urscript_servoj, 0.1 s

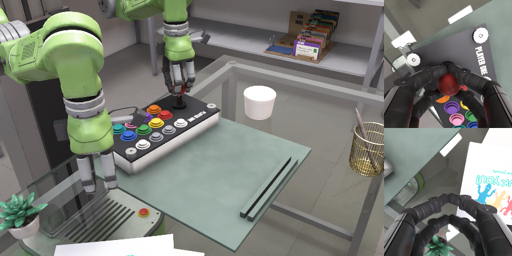R joints 12 -26 82 55 58 -145 89, 459 -280 115, 1 0 -100, 73 -68 1, 0, tips 18 -5 147, 18 6 147, -18 6 146, -18 -4 146. L joints -19 -50 87 75 121 146 -71, 360 100 108, 0 1 -100, 85 -53 0, 0, tips 21 7 145, 18 -9 144, -18 -9 145, -18 13 145. Torso joints 664. Base. Camera 871 -600 551, -47 69 -55, 84 55 -2
servoj([0.2138, -0.4468, 1.4398, 0.9591, 1.0085, -2.5330, 1.5483]) # right
rq_move(255) # right
set_thumb([0.018, -0.005, 0.147]) # right
set_index([0.018, 0.006, 0.147]) # right
set_middle([-0.018, 0.006, 0.146]) # right
set_ring([-0.018, -0.004, 0.146]) # right
servoj([-0.3402, -0.8805, 1.5202, 1.3118, 2.1095, 2.5526, -1.2464]) # left
rq_move(255) # left
set_thumb([0.021, 0.007, 0.145]) # left
set_index([0.018, -0.009, 0.144]) # left
set_middle([-0.018, -0.009, 0.145]) # left
set_ring([-0.018, 0.013, 0.145]) # left
set_torso([0.664])
set_base([0.000, 0.000, 0.0000])

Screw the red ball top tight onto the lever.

servoj([0.2136, -0.4460, 1.4381, 0.9597, 1.0074, -2.5318, 1.5475]) # right
set_thumb([0.018, 0.006, 0.142]) # right
set_index([0.018, -0.008, 0.140]) # right
set_middle([-0.018, -0.006, 0.140]) # right
set_ring([-0.018, 0.009, 0.140]) # right
servoj([-0.3320, -0.8882, 1.5205, 1.3130, 2.1349, 2.5310, -1.7404]) # left
set_thumb([0.018, 0.000, 0.142]) # left
set_index([0.018, 0.003, 0.140]) # left
set_middle([-0.018, 0.003, 0.140]) # left
set_ring([-0.018, -0.002, 0.140]) # left
